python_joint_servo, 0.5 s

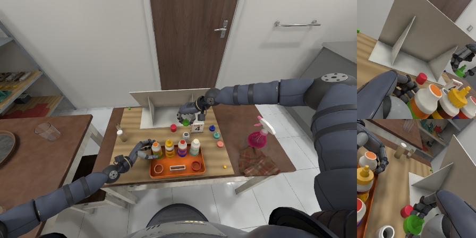R joints 91 36 -118 93 97 -27 -12, 551 -86 156, 0 0 -100, 46 89 0, 27, tips 15 24 124, 24 67 125, 5 67 125, -10 43 56, -22 42 51. L joints 15 51 -64 103 87 10 32, 443 81 87, 11 -93 -35, -99 -12 0, 55, tips 15 -9 125, 21 -79 126, 4 -77 126, -12 -76 122, -27 -82 111. Torso joints 744. Base. Camera 127 -7 700, 63 -6 -77, -9 -100 0
right.servo_j([1.594, 0.629, -2.051, 1.623, 1.693, -0.465, -0.202])
right.gripper.move(0.027)
right.move_thumb(0.015, 0.024, 0.124)
right.move_index(0.024, 0.067, 0.125)
right.move_middle(0.005, 0.067, 0.125)
right.move_ring(-0.010, 0.043, 0.056)
right.move_little(-0.022, 0.042, 0.051)
left.servo_j([0.269, 0.883, -1.111, 1.796, 1.517, 0.180, 0.551])
left.gripper.move(0.055)
left.move_thumb(0.015, -0.009, 0.125)
left.move_index(0.021, -0.079, 0.126)
left.move_middle(0.004, -0.077, 0.126)
left.move_ring(-0.012, -0.076, 0.122)
left.move_little(-0.027, -0.082, 0.111)
torso.move(0.744)
base.move(0.000, 0.000, 0.000)

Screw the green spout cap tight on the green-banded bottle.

right.servo_j([1.479, 0.465, -1.816, 1.541, 2.012, -0.803, -0.906])
right.gripper.move(0.013)
right.move_thumb(0.018, 0.053, 0.114)
right.move_index(0.022, 0.052, 0.120)
right.move_middle(0.005, 0.054, 0.120)
right.move_ring(-0.011, 0.044, 0.055)
left.servo_j([0.270, 0.882, -1.114, 1.794, 1.511, 0.182, 0.557])
left.gripper.move(0.027)
left.move_thumb(0.015, -0.018, 0.125)
left.move_index(0.021, -0.069, 0.126)
left.move_middle(0.004, -0.071, 0.125)
left.move_ring(-0.012, -0.066, 0.122)
left.move_little(-0.028, -0.090, 0.109)
